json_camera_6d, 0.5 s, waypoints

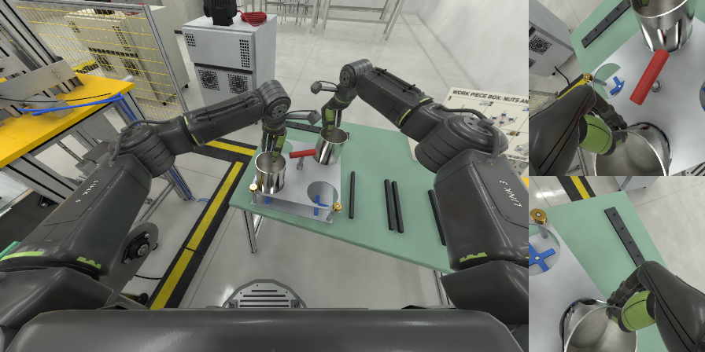R 238 -170 676, 6 83 55, -8 -55 83, 0, tips 15 33 123, 20 45 124, 4 46 123, -12 47 122, -28 48 109. L 38 -65 595, -11 82 56, -24 53 -82, 0, tips 15 -34 124, 21 -46 124, 5 -48 123, -12 -47 122, -28 -49 109. Base. Head 0 52. Camera 592, 0 -62 -79
{"right": {"position": [0.238, -0.170, 0.676], "rotation": [-0.995, 0.090, -0.031, -0.075, -0.547, 0.834], "gripper": 0.000, "thumb": [0.015, 0.033, 0.123], "index": [0.020, 0.045, 0.124], "middle": [0.004, 0.046, 0.123], "ring": [-0.012, 0.047, 0.122], "little": [-0.028, 0.048, 0.109]}, "left": {"position": [0.038, -0.065, 0.595], "rotation": [0.964, 0.225, -0.139, -0.240, 0.527, -0.815], "gripper": 0.000, "thumb": [0.015, -0.034, 0.124], "index": [0.021, -0.046, 0.124], "middle": [0.005, -0.048, 0.123], "ring": [-0.012, -0.047, 0.122], "little": [-0.028, -0.049, 0.109]}, "base": [0.000, 0.000, 0.000], "head": [-0.001, 0.902]}

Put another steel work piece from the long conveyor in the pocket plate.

{"right": {"position": [0.237, -0.138, 0.712], "rotation": [-0.995, 0.091, -0.030, -0.074, -0.538, 0.840], "gripper": 0.000, "thumb": [0.016, 0.055, 0.115], "index": [0.019, 0.028, 0.115], "middle": [0.005, 0.040, 0.118], "ring": [-0.012, 0.047, 0.122], "little": [-0.028, 0.048, 0.109]}, "left": {"position": [0.039, -0.035, 0.632], "rotation": [0.965, 0.225, -0.137, -0.238, 0.517, -0.823], "gripper": 0.000, "thumb": [0.018, -0.057, 0.114], "index": [0.018, -0.029, 0.115], "middle": [0.004, -0.042, 0.120], "ring": [-0.012, -0.047, 0.122], "little": [-0.028, -0.049, 0.109]}, "base": [0.000, 0.000, 0.000], "head": [-0.001, 0.902]}
